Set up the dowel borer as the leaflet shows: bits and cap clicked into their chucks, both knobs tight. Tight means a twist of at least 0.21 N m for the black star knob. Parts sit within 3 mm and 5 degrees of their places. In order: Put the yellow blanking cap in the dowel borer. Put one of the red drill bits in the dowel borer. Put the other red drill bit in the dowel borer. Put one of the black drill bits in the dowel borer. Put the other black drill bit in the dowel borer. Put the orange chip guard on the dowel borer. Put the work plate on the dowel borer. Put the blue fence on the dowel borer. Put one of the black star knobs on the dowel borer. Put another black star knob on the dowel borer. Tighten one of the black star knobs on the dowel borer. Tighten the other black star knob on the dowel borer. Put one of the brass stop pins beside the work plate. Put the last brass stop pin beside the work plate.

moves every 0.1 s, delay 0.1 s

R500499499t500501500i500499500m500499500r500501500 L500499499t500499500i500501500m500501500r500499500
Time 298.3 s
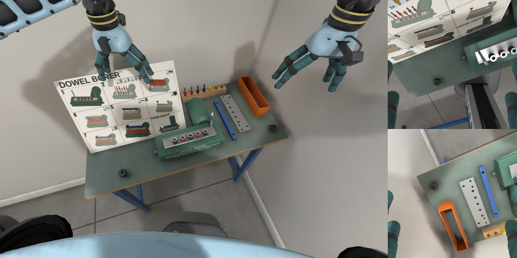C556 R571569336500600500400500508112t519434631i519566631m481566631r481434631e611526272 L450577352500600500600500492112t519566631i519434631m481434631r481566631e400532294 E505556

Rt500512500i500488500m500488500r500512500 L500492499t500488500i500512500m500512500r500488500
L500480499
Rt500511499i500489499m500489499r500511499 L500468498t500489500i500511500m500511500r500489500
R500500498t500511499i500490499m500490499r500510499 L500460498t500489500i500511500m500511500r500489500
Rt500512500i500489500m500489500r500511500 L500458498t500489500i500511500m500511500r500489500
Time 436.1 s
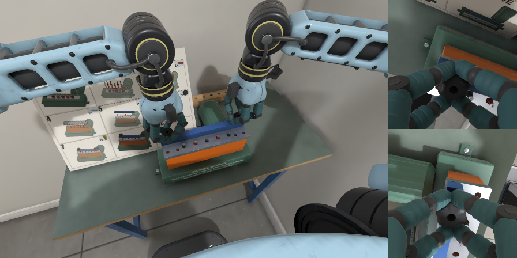C552 R530583326500600500548500412000t519492629i519505629m481504629r481498628e601533301 L483583312500600500579501561000t520508629i519496628m481494629r481505628e414533279 E483552

R499498498500552500500i501486493 L499498497500552500500t499488495i500515492m500516491r500483491
R499498498500552500500t499508496i501487493r500512493 L499498497500552500500t499489495i500514492r500484491
R499498498500553500500t499504499i501493497m500491496r500506497e499495499 L499498497500552500500m500515492r500485492
R499498498500553500500i501494498m500492496 L499498497500552500500t499490495i500513493
R499498498500553500500i501494497m500491495 L499498497500552499500t499491496i500512494m500514493r500486493
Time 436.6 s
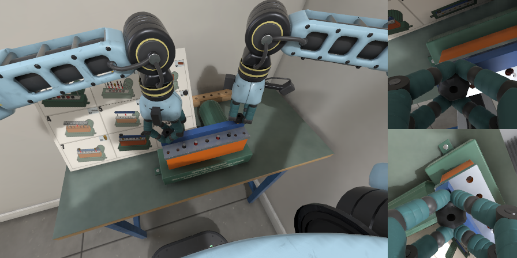C552 R530583326500600500477500403000t519491629i519505629m481504629r481497628e602532300 L483583312499600500600501494000t520508630i519496628m481494629r481505629e415536279 E483552

R499498498500552500500i501495498 L499498497500552499500m500513493r500487493
R500498498500552500500t500507497i501495498m500488494 L499498497500552499500i500512494r500487494
R500498498500552500500t500508496i501495497m500487493r500506496e499496499 L499498497500552500500t499492496i500511494m500512493r500488494
R500498497500553500500t500509496i501495497m500485492r500506496 L499498496501553500500m500512494
R499498497500553500500i501496498r500505497 L499498496501552500500t499493497i500510495r500489495
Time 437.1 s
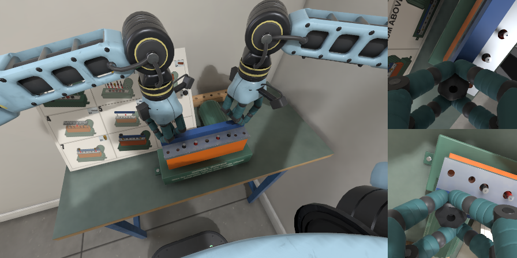C552 R530583326500600500414500449000t518489630i519503629m481507630r481499627e602531300 L483583312500600500567500425000t520508630i519496629m481494629r481505629e414539280 E483552

R499498497500543500500t500512495i501494497m500482491r500507496 L499498496500546500500m500511495e500501500
R499498497500527500500t500513494i501493496m500480489r500509495 L499498496500535500500m500511494
R499499497500495500500t500514494i501492496m500478489r500509495 L499499497500495500500
Ri501492496 Lr500490495
Ri500487492r500509495
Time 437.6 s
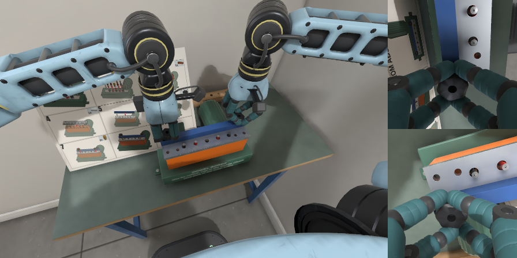C552 R530582326500600500400500494000t519489630i519502628m481509631r481501626e601530299 L483582312500600500521500402000t520508630i519495629m481492630r481505629e414539280 E483552

hold
hold
Rt499510496i500488493m500482490r500508496 L499499498501514500500
Rt499509496i500490494m500483491r500507496 L499498498500530500500t499494498i500510495m500511495r500491496
Rt499508497i500491495m500484492r500506497 L499498498500542500500r500492496
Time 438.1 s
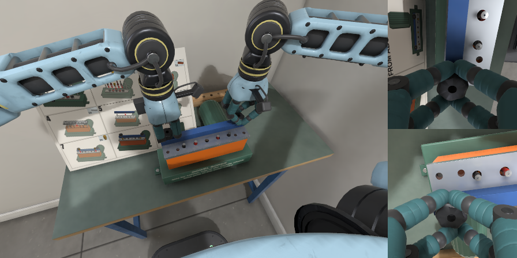C552 R530582327500600500401500484000t519490630i519503629m481507631r481500626e601530299 L483583312500600500532500405000t520508630i519495629m481492629r481504629e414539280 E483552

Ri500492496m500485493r500505498 L499498498500547499500
Rt499508497m500486493 L499498498500548499500t499495498i500509496m500509496
Rt499507497i500493496m500487493r500504498 L499499497500549500500t499496498i500507497m500508497r500494497
Ri500494496m500488494 L499499498500548500500t499497498i500506497m500506497r500495498
Ri500494497r500503499 L499499498500548500500i500505497r500497498
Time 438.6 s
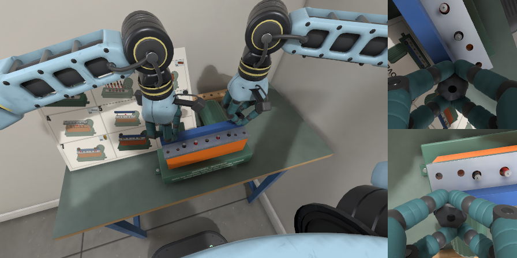C552 R530582327500600500401500484000t519490630i519503629m481507631r481500627e602530300 L483582313501600500472500404000t519508630i519495629m481492630r481505629e414541280 E483552

Rt500506498i500495497m500489495 L499498498500548500500t499498499m500505498r500497499
Ri500494497 L499498498500546500500t499497499i500507497m500507498r500495498
L499498497500533500500t499494498i500511495m500510496r500491496
Lt499494497i500512494m500510495
Ri500495497r500502499 Li500510495m500509495r500493496
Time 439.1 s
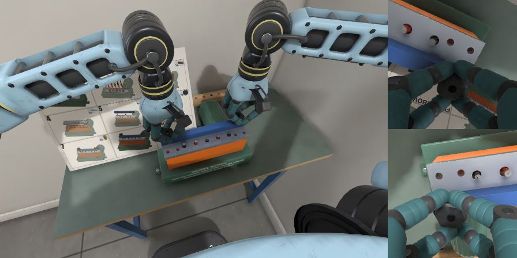C552 R530582327500600500401500484000t519490630i519503629m481507631r481500627e602530300 L483582313500600500423500437000t519508630i519494629m481492630r481505629e415542281 E483552

Rm500490495 Lt499496498i500508496m500507496r500495497
Ri500496498m500491496 Lt500497499i500507497m500506497r500496498
Rt499505498r500501500 Li500508496m500507497r500495498
Rt500503499i500498499m500495498 Lt500498499i500504498m500504499r500497499
R500498497t501500500i500499500m500499500r500500501 Lt499500500i500501500m500501500r500499500
R500498497500497499500t500498500i500502500m500502500r500498500 L499498497501487500500t500502500i500498500m500498500r500502500
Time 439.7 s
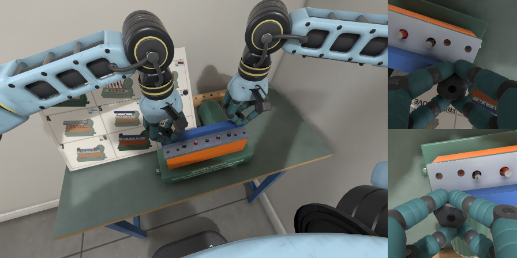C552 R530582327500600500401500484000t519489630i519503629m481507631r481499627e602530299 L483582312500600499417500445000t519508630i519494629m481492630r481505629e415542281 E483552

R500498497500491499500t500496500i500504500m500504500r500495500 L500499498501464500500t500504500i500496500m500496500r500504500
R500499497500486500500t499491500i500513500m500511499r500487501 L500499498500442500500t500509500i500490501m500491500r500511501
R500499497500482500500i500516501m500512499r500482503 L500499498500429500500t499509500i500487501m500490500r500514501
R500498497500481500500t499496501i500518502m500508500r500478505 L499499498500425500500t499506501i500487502r500515502
R500499497500481500500r500480505 L499499498501424500500i500489501m500497501
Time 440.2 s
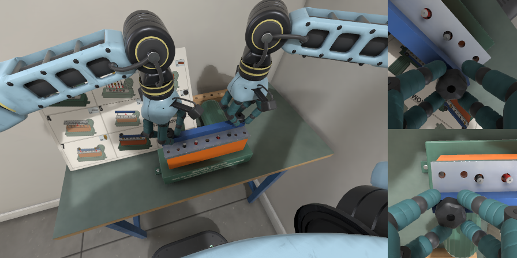C552 R530582327500600500404500472015t519481630i519512629m481516631r481492627e602531300 L484582312500600500454500411014t519516630i519486630m481484630r481513630e415541281 E483552

R500500499500481500500t500501500i500498501m500497500r500498502 L499499499501423500500t500499501i500499501m500501501r500501501
R499500499500481500500t500509496i500483495m500485495r500517495 L499500499501423499500i500503500r500497500
R499499499500481500500t500505500i500497501m500496501r500505500e499498500 L499500499500423499500t500495500m500505500r500495500
R500499499501481500500i500498501m500498501r500504501 L500500499500423499500t500495500i500505500m500505500r500495500
R500499499501485500500t500501502i500500502m500500502r500496502 L500499499500436500500t500495500i500505500m500505500r500495500
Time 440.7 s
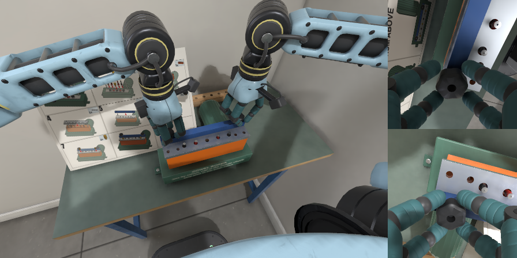C552 R530582327500600500416500445011t519486630i519513629m481512630r481486630e602531300 L483582313500600500565500424018t519515631i519481631m481484631r481518631e415539280 E483552

Rt500504501i500497501m500497501 L500499499500459500500t500495500i500505500m500505500r500495500
R499499499500496500500t500505500i500496500m500496500 L499499499500480500500t500501500i500505500m500505500r500495500
Rt500505500i500496500m500495500 Lt500502500i500505500m500505500r500495500
Rt500506500i500495500m500494500 Li500505500m500505500r500495500
Rt500505500 Li500505500m500505500r500495500
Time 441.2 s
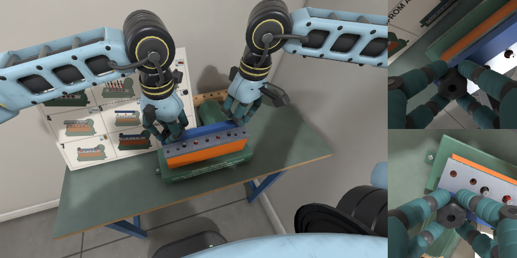C552 R530582327500600500423500437004t519490631i519511631m481510631r481483631e602531300 L483582313500600500592500462009t519513631i519488631m481490631r481512631e415538280 E483552

Ri500495501m500495500 L500500498i500505500m500504500r500495500
Rt500506497i500493497m500491496r500508497 Lt500499500i500501500m500502500r500497500
Rt500517491i500478487m500475486r500525489 Lt500492497i500511495m500511494r500490495
Rt500526483i500466474m500464473r500536478 L500500499500502500500t500483491i500525485m500525484r500476485
Rt499526482i500464471m500463469r500535475 L500500499500512500500t500476485i500536473m500536472r500465473
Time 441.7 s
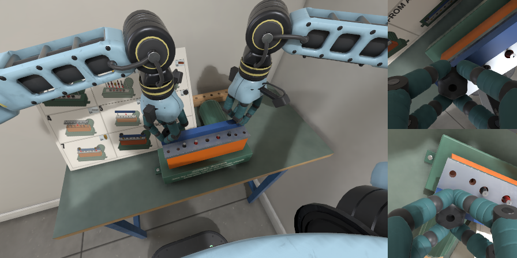C552 R530582327500600500423500437000t519498630i519504630m481504630r481490629e602531300 L483582313500600500592500462002t519510630i519492631m481496630r481506631e415538280 E483552

Rt499522484m500465470 L500499499500523500500t500477486i500536471m500535471r500465472
Rt498520487i500467474m500469475r500530479 L501498498501532500500t499479487m500533472
Rt498515491i500472480m500475481r500524485 L501498498501536500500t499480488i500534473
Rt497518489i500468476m500472478r500527482 L501498498501537500500
Rt497520487i500465472m500469474r500531478 L501498498500538500500
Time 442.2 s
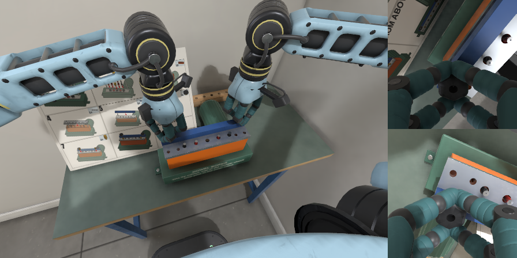C552 R530582327500600500423500437000t521500628i519506630m481501629r481492629e602531300 L483583313500600501574501433000t520505627i519495629m481499629r481504629e415539280 E483552

Rt497521485i500464470m500468472r500532476 L501498498500538499500
L501498498500538499500
L501498498500538499500
Rm500468472 L501498498500538500500
L501498497500538500500
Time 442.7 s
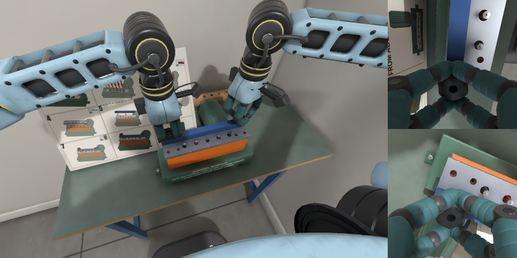C552 R530582327500600500423500436000t521500628i519506631m481501629r481493628e602531300 L483583313500600500531500405000t520505627i519495629m481499629r481504629e415540280 E483552

L501498497500538500500
L501498497500538499500
L501498497500538499500
L500498497500538499500
L500498497500538500500
